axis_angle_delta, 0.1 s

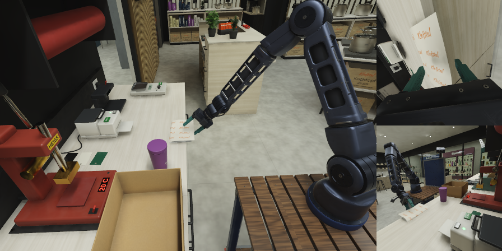R 605 474 917, 0 74 -67, -1 -67 -74, 75. Camera -317 486 1586, 82 0 -57, -2 -100 -3

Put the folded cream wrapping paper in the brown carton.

position: 0.0 1.0 -0.7; rotation: 0.47 0.66 -0.59 0.1; gripper: 6.6
